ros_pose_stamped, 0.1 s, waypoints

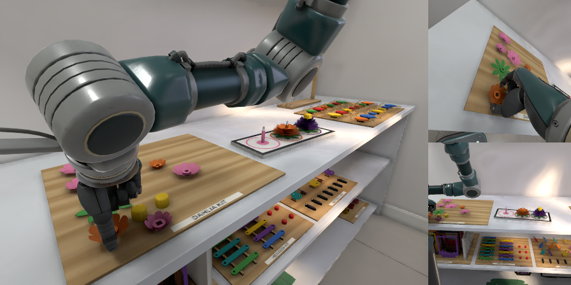R 375 35 37, 0 1 -100, 88 -47 0, 27, tips 15 18 125, 15 76 125, 6 44 69, -10 41 61, -22 40 55. Base. Camera 100 158 261, 54 -77 -35, -82 -57 -2
pose: {position: {x: 0.3751, y: 0.0353, z: 0.0367}, orientation: {x: -0.858, y: -0.513, z: -0.003, w: 0.002}}
gripper: {position: 0.0275}
thumb: {thumb_x: 0.0149, thumb_y: 0.0176, thumb_z: 0.1246}
index: {index_x: 0.0151, index_y: 0.0764, index_z: 0.1253}
middle: {middle_x: 0.0063, middle_y: 0.0437, middle_z: 0.0687}
ring: {ring_x: -0.0098, ring_y: 0.0409, ring_z: 0.0614}
little: {little_x: -0.0217, little_y: 0.0397, little_z: 0.0554}
base: {forward: 0.0000, left: 0.0000, turn_left: 0.000}

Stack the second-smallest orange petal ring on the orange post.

pose: {position: {x: 0.3733, y: 0.0235, z: 0.0595}, orientation: {x: -0.858, y: -0.514, z: 0.000, w: -0.001}}
gripper: {position: 0.0133}
thumb: {thumb_x: 0.0159, thumb_y: 0.0214, thumb_z: 0.1236}
index: {index_x: 0.0148, index_y: 0.0724, index_z: 0.1245}
middle: {middle_x: 0.0062, middle_y: 0.0437, middle_z: 0.0686}
ring: {ring_x: -0.0099, ring_y: 0.0401, ring_z: 0.0618}
little: {little_x: -0.0205, little_y: 0.0404, little_z: 0.0557}
base: {forward: -0.0004, left: 0.0000, turn_left: 0.000}
